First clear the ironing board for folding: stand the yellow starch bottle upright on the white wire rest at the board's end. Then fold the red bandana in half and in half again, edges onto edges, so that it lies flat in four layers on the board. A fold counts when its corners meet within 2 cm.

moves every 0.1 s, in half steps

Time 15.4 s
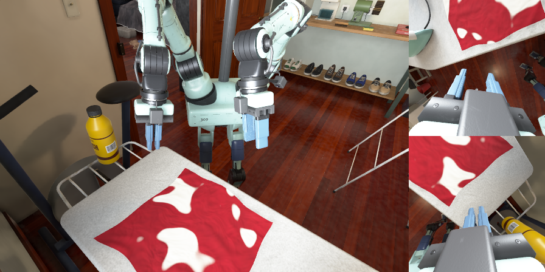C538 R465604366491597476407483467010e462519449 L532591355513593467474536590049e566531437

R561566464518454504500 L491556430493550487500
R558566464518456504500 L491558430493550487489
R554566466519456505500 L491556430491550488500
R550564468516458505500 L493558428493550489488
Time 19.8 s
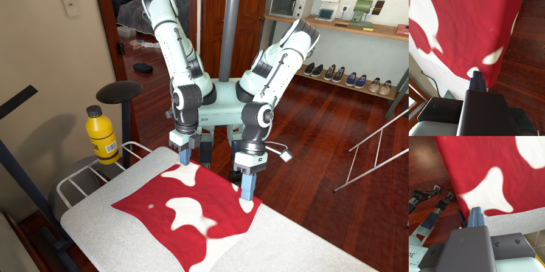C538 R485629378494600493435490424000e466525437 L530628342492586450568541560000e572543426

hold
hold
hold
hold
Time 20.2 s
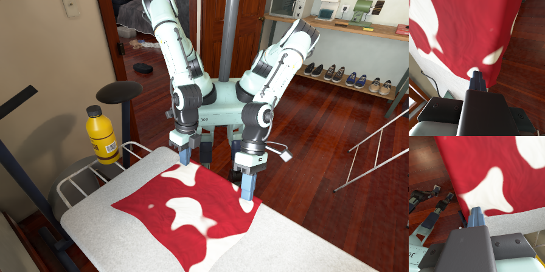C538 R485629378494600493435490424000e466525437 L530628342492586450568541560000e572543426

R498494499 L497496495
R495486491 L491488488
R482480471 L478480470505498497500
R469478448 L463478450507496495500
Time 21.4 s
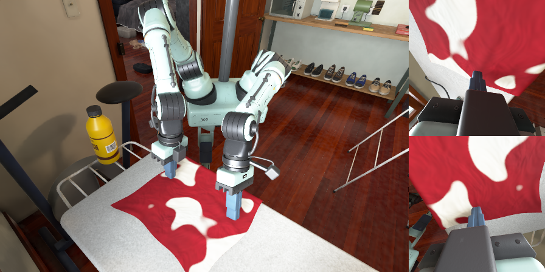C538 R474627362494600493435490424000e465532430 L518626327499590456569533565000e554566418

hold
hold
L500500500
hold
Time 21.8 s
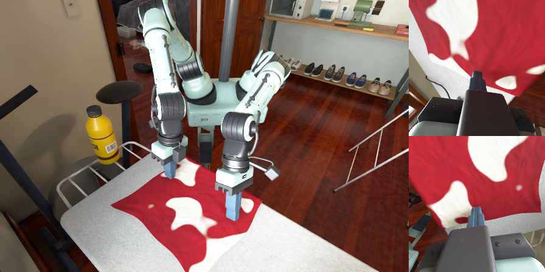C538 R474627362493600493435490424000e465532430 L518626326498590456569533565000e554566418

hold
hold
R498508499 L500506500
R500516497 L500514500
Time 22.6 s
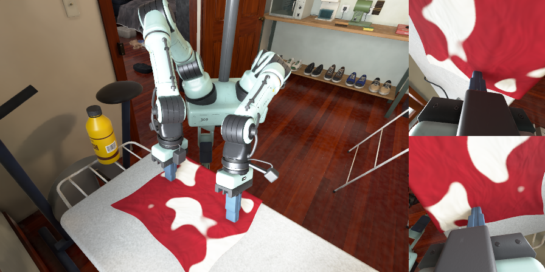C538 R474629361493600493435490424000e465533429 L518628326498589455568534565000e554566418

R501506506 L502508507
R502506514 L503508515
R505506532 L508508532
R509504550 L512506550
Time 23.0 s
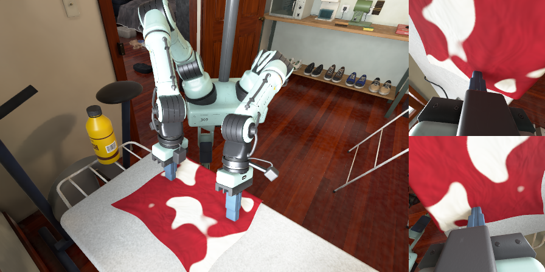C538 R475629363493599492435490424000e465532429 L518628328498589455568534564000e556563418

R513504568 L515506568
R515504578 L518506580
R515504578 L519506583
R515504575 L520506579
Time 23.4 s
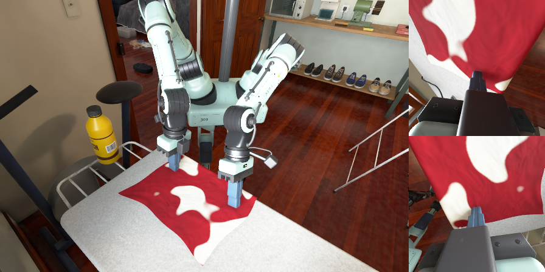C538 R477629373493599492435489424000e464527436 L521628338498589454568534564000e562551423

R512504563 L517506566
R509504547 L512506550
R505504532 L507506533
hold
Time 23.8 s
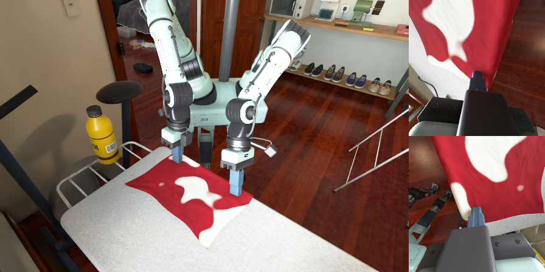C538 R478629381493599492435490424000e464523440 L523628347498589455568534564000e565544427

hold
hold
hold
hold
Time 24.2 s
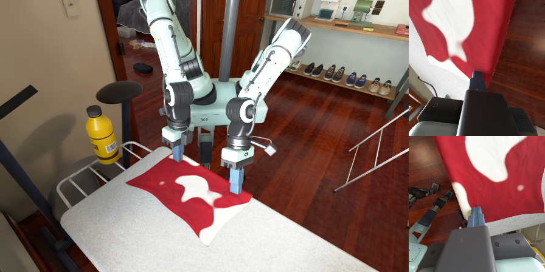C538 R478629382493599492435490424000e464523441 L523628347498589455568534565000e566543427

hold
hold
hold
R498496503 L502498501
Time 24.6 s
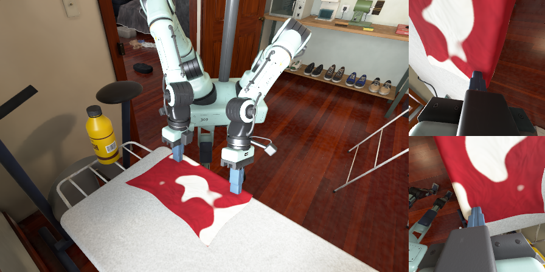C538 R478629382493599492435490424000e464523441 L523628348498589455568534565000e566543427

R498488503503500500512 L502490497502498497512
R493480502504500498500 L505482491507496491500
R490474500505498497529 L505482484512492484519
R484480500508498496500 L504484478517488478500
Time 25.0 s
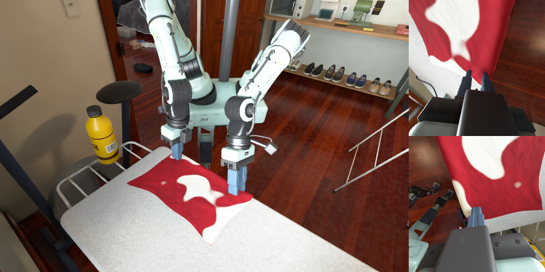C538 R478627382494600494436492424000e463522442 L524626346502590457568530567029e564544426

R483486499509498495540 L507492475521486470513
R482496501511498496516 L507500472522484469500
R482502501511496496500 L507504472523484467500
R482508501508498496500 L508506471519486472500
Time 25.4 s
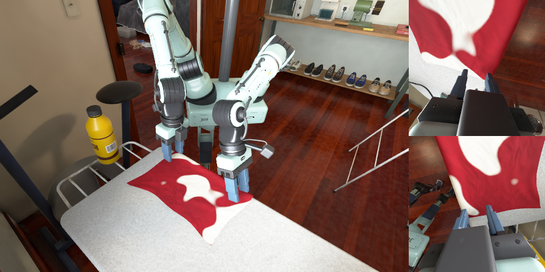C538 R475625382496600498436496423042e462523441 L524625343518593467567514573042e553556422

R482512501507498498500 L506508479514490478500
R487512500 L507506488508492486500
hold
hold
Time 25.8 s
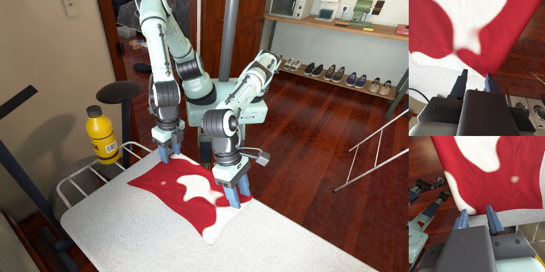C538 R473627382498600502437500422042e461524440 L525626339530592476563499578042e541574420

hold
hold
L498500499
hold
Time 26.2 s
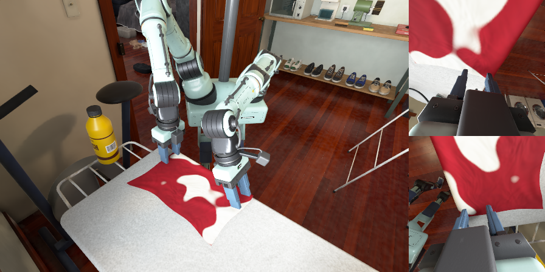C538 R473627382498600502437500422042e461524440 L526626339531592476562499578042e540576420

hold
hold
L500502500
R501508498 L505510504
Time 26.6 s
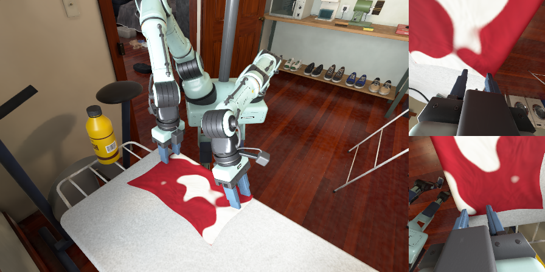C538 R473627382498600502437500422042e461524440 L525626339531592476562499578042e540576421

R504518498 L509520507
R504522498 L511522506
R503518500 L506520505
R500512500 L503514502
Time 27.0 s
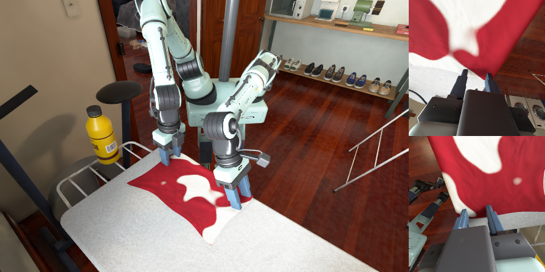C538 R473630382497600502437500422042e461525439 L526628340530592476562500578042e544571420

R500512500501500498500
R500510500
R500508500503500500490 L503512502503500500490
L503510502
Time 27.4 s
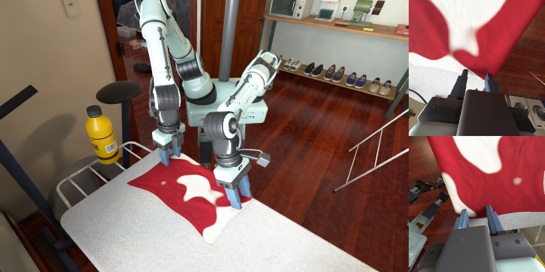C538 R473630382498600502437500422042e461525438 L526628340530592475562500578041e544570420

R500506500
R500506500502500501497
hold
hold
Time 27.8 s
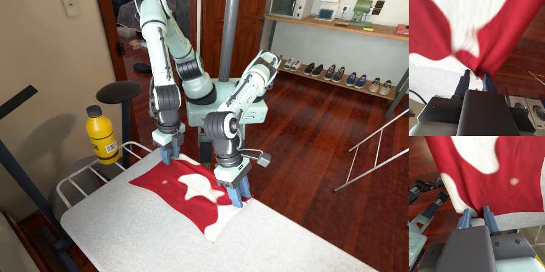C538 R473630382498600502437500422031e461525438 L527628340530592476562500578032e544570420

R502506501501500498490 L500508500501500498490
hold
hold
L500508500501502498497
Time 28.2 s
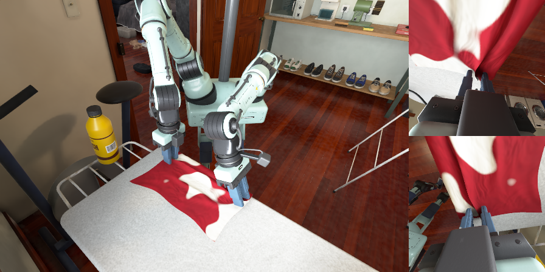C538 R473630382498600502437500422022e461525438 L527628340531592476562500578023e544570420

hold
hold
R500506500502500501490 L500510500503500500490
hold
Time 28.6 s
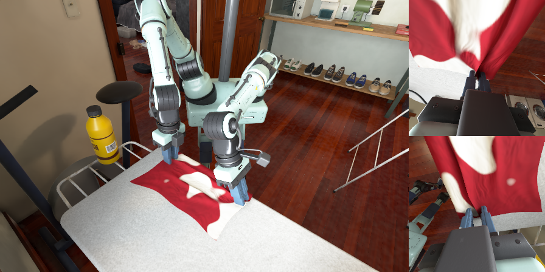C538 R473630382498600502437500422022e461525438 L527628340531592476563500578012e544570420

hold
R499506502500500500497
hold
hold
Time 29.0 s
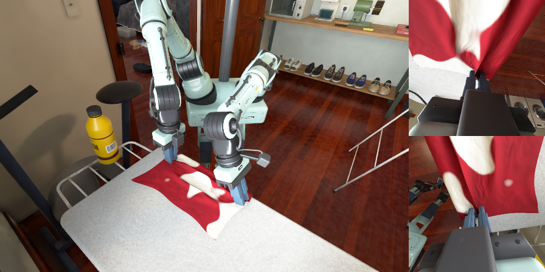C538 R473630382498600501437500422011e461525439 L527628340531592476563499578011e544571420

R499508502503500500494 L502508501500500500494
R499508502503500500494 L502510501500500500494
R500508500 L503510500
hold
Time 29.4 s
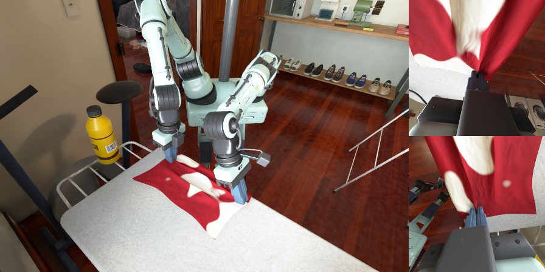C538 R473629382498600502437500422005e461525438 L526628340530592476563500578005e544570420

R499506502
R499506502502500501490 L503508500501500498490
hold
L501510498
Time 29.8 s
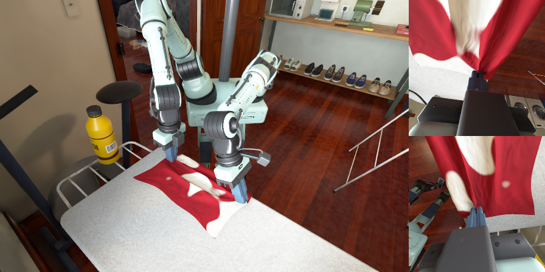C538 R473629382498600502437500422003e461525438 L527628341531592476562500578003e544570420

hold
R497508500500500500500
hold
hold
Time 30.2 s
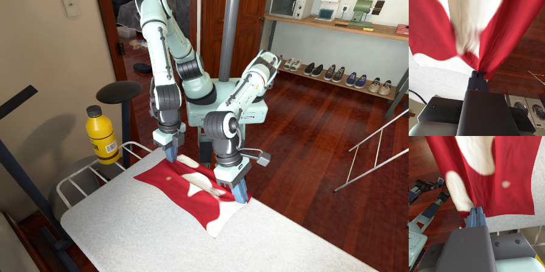C538 R473629382498600502437500422003e461525439 L527628341531592476562499578003e544570420

hold
hold
R497496500 L501500498
R499484502 L501488498
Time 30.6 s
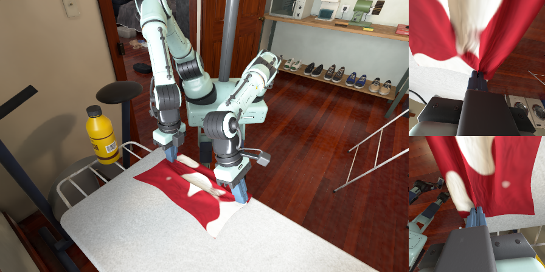C538 R473629382498600502437500422003e461525439 L527628341531592476562499578003e544570420

R502458501502498501500 L502466501500498500500
R505432504502496501500 L503438505499498502500
R505406504500494500500 L505412509498496503500
R503390502500494500500 L507396513498496503500
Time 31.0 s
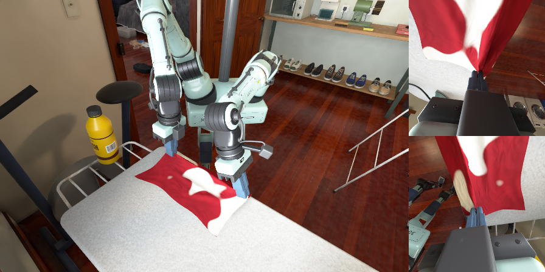C538 R474623382498600502438500421002e461522443 L527623341531592476562500579003e545565421

R500382497502490501500 L509384515496494505500
R497378488503486502500 L512378514495490506500
R491384473503478505500 L516384515493482509500
R486396456503470505500 L519396515491476511500
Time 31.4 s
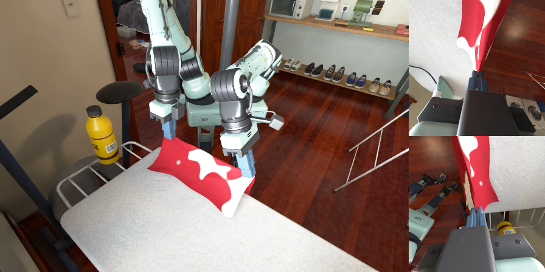C538 R474602381497600503444500417002e462519448 L529602343528593475558504582003e547556424

R479414436502462507500 L519416515490468513500
R475434422504456508500 L518432516489460514500
R475454415504452508500 L516452518492454514500
R478468412503450510500 L514468521495452513500
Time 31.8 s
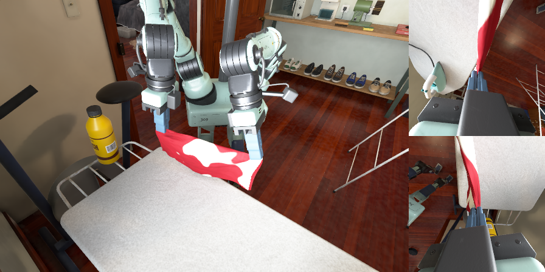C538 R470590370492600503463500407002e464523441 L531590346526593475540513591003e549550426

R482480410503448510500 L512482524497452510500
R485488409501448511500 L509488525497450510500
R490494409500448510500 L503492525497450510500
R495498409499448512500 L500496526497450510500
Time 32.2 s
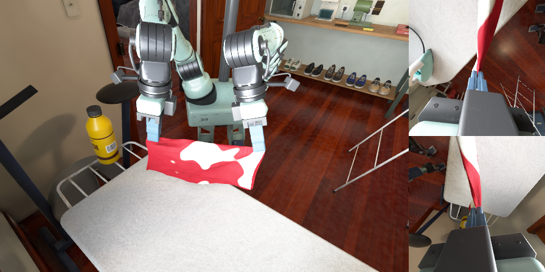C538 R467587356486599502491501400002e467531429 L533588349527594480514516598003e550549427

R499500410495450509500 L496500525497450510500
R502500413493450509500 L492500524498452509500
R504500414488450509500 L489502524498452509500
R506500418485450506500 L484500523498454509500
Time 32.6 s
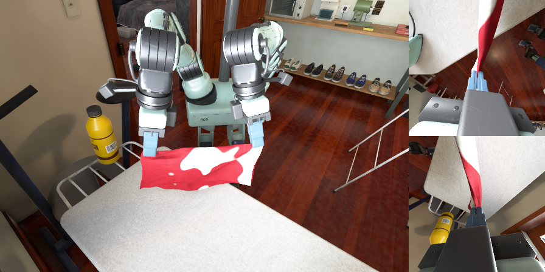C538 R467587344482598496514499401002e473541419 L532587353526595485490518598003e549549427

R509502421482450504500 L482500524497454508500
R513500424480452502500 L480500520495456506500
R515500428477452500500 L478500518493458505500
R517500432476454499500 L476502517493460505500
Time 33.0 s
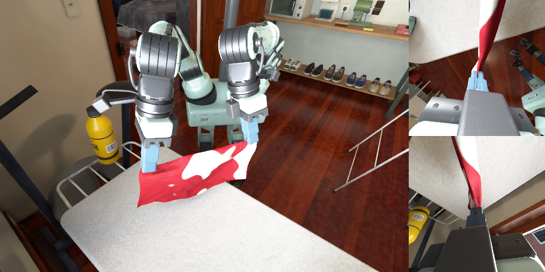C538 R469587330483597481543489410002e476548414 L529587356525596490463519591003e547549427

R518502438477454497500 L475502519494460508500
R520502442478456496500 L471504521495462509500
R520508452482458496500 L469508524502460514500
R519510459486460499500 L467512530508460516500
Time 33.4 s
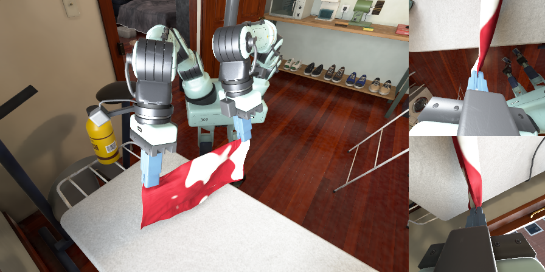C538 R472588321491594466563479425002e475549414 L525588360523597492444519581003e546549428

R518516471490462503500 L463516534512460520500
R514520478495464503500 L460520538514462521500
R501526493502472504500 L455526541511468519500
R487532507508480506500 L448532543506476512500
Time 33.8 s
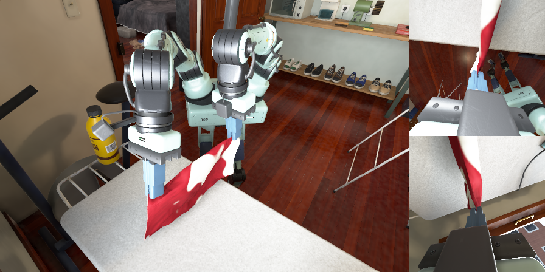C538 R474590317497592462575477438002e474551413 L520590364514599501429509570003e547549428

R466538524515490507500 L443538547500486503500
R452546539521498506500 L438544550495494496500
R441550546520502503500 L438550550492498491500
R439554549517502498500 L438554550491500488500
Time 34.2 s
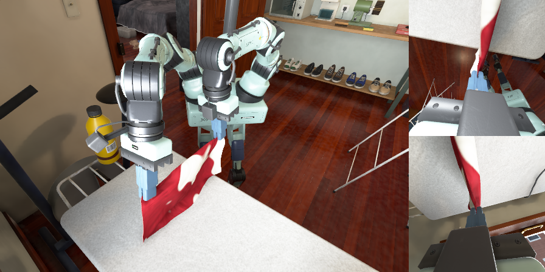C538 R468597321496595470579485441002e470552413 L510597373513599502423508564003e547543431

R439556549509500492500 L439556549490502487500
R439560549504498488500 L439560549490502487500
R439560549500498484500 L442562548490502487500e465500516
R442562548498496483500 L442562548489502489500e461506515
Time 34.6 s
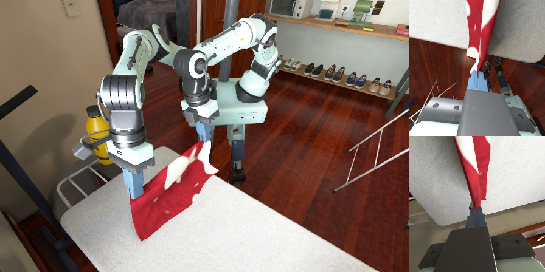C538 R459606329500596474579483441002e459547419 L500607380520598497425517563003e541542435

R442562548496496482500 L440562547490502490500
R442562548495496484500 L441562546491502488500
R440562547494498485500 L440562547491502488500
R441560546493498487500 L441560546491502488500
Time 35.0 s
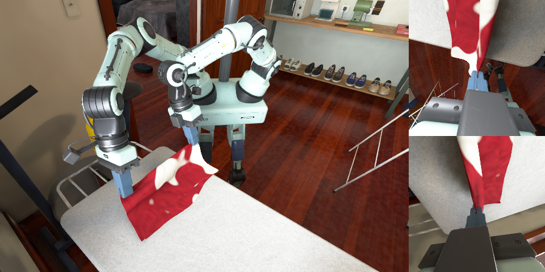C538 R449616337510595471578475443002e448545427 L491616388526596492427525563003e534544437

R444560545491498488500 L444560545490502490500
R447556542491498488500 L450558542490500490500
R457546535492498491500 L457548535492500491500
R467534525 L467534525
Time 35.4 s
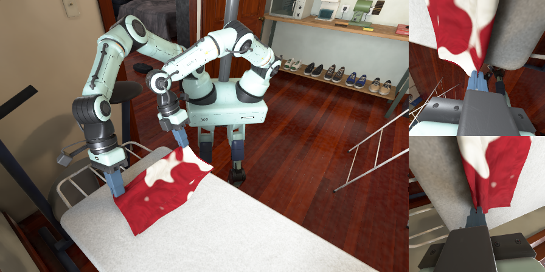C538 R442624342515593468577468445002e440545432 L484624394531594487428532562003e525549441

R480520515 L480520515
R489510507498500499500 L492510507498500499500
R498504503 L498504503
hold
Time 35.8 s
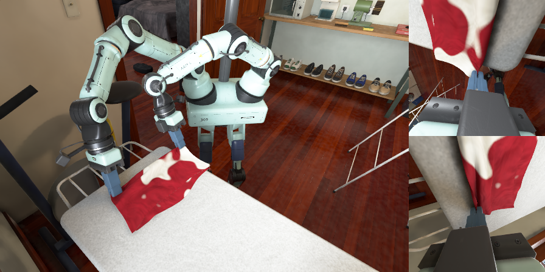C538 R439627345517592466576466445002e438545434 L481628396533593485429534562003e523550442

hold
hold
R500502500500500500521 L500500500500500500522
hold
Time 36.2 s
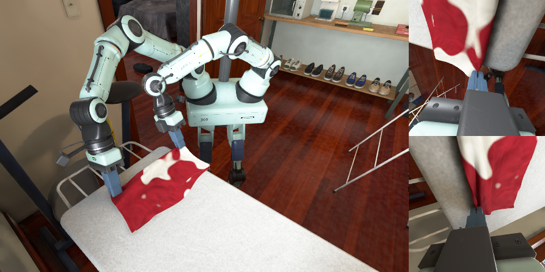C538 R439627345517592466576466445013e438545434 L481628396533593485429535562007e522550442

hold
hold
R500498500 L500498500
R499492502 L497490500
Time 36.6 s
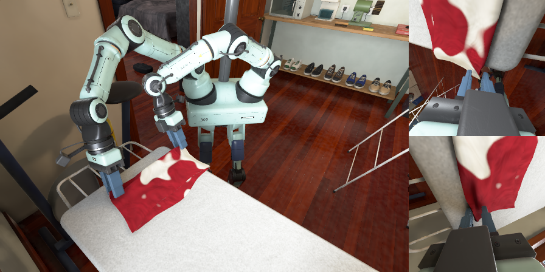C538 R439627345517592466576466445023e438545434 L481628396533593485429535562025e522550442

R498482506 L496478502
R499466512500502500500 L500462500502502501500
R505456516500506497505 L509450495502504504504
R519452518497516495500 L538444481502506507500
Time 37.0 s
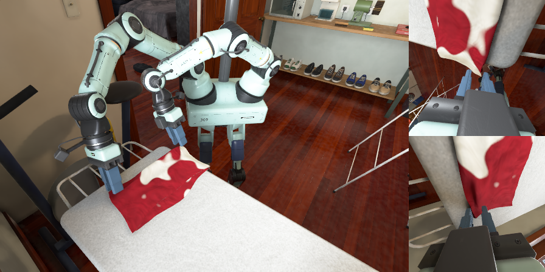C538 R438623346517592466576465445024e439543436 L480623396532594485429534562029e523548443

R536458518496524492509 L566446468503508512504
R555466517493534489500 L594452454505510516500
R568474517491540488505 L612456448507512521505
R575478518493546487500 L621460445508512522500
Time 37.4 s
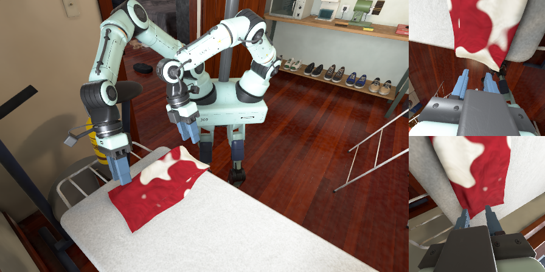C538 R445618349516590460565460435038e442535441 L492615390524596486430527566038e537538440

R578480518491548485505 L626460443508514522504
R578482518491548485500 L626460443508514522500
R578482518490548487505 L627460442507514521505
R578482518491548485500 L625460440507512521500
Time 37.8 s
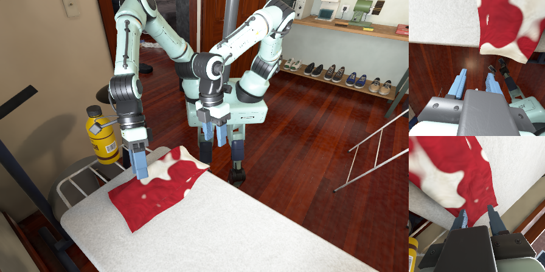C538 R457615352511587452543453423048e450527445 L512609381511599489433516573047e557531438

R576480519491548485505 L627460442507512521504
R576482519491548485500 L627460442508512522500
R576482519491548485505 L627460442508514522504
R576482519490548487500 L627460442508514522500
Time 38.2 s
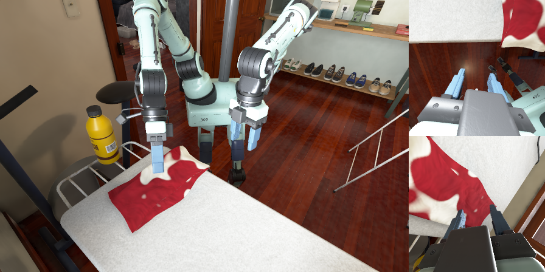C538 R469612355504584446519446418058e459521448 L531603372499600493437505577055e572530437

R574486522490548487500 L624460442507514521505
R566490526486544492500 L612464448505512519500
R558496530484538495500 L601468455505510516500
R551502535479534501500 L585474462505510514500
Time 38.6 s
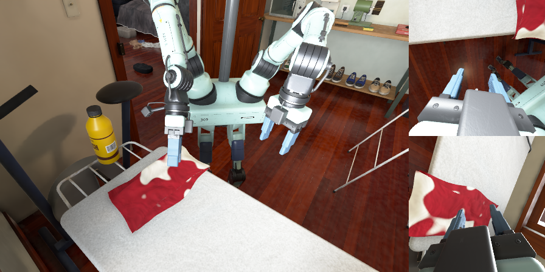C538 R480610359494581441497441419058e467517450 L550597363488599497442496582060e582534435

R548508543476534504500 L566480470504508511500
R547512547471534508500 L548484477503506510500
R549512551467534510500 L528490487
R551514555464534510500
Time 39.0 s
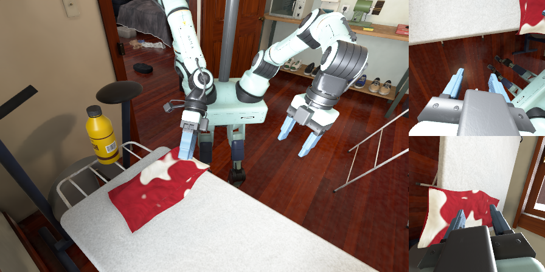C538 R487612366480572433486431430058e473516449 L559594359483598500446491583060e586538432

R551514558463536512500
R550516562463536512500
R549516564465536513500
R548516565465536513500
